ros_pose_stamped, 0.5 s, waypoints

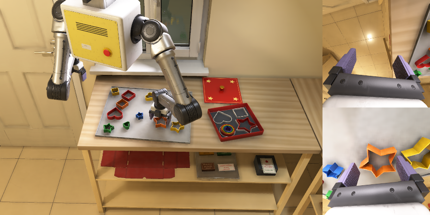R 78 -246 40, 0 0 -100, 0 -100 0, 94. L 111 324 148, 0 0 -100, 0 -100 0, 94. Base. Camera -1067 -747 1319, 66 29 -69, 40 -92 0
right_pose: {position: {x: 0.0784, y: -0.2459, z: 0.0398}, orientation: {x: -1.000, y: 0.001, z: -0.002, w: 0.002}}
right_gripper: {position: 0.0940}
left_pose: {position: {x: 0.1111, y: 0.3237, z: 0.1480}, orientation: {x: -1.000, y: 0.000, z: 0.000, w: 0.000}}
left_gripper: {position: 0.0940}
base: {forward: 0.0000, left: 0.0000, turn_left: 0.000}

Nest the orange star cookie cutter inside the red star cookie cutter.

right_pose: {position: {x: 0.0780, y: -0.2459, z: 0.0343}, orientation: {x: -1.000, y: 0.001, z: -0.002, w: 0.002}}
left_pose: {position: {x: 0.1112, y: 0.3238, z: 0.1482}, orientation: {x: -1.000, y: 0.000, z: 0.000, w: 0.000}}
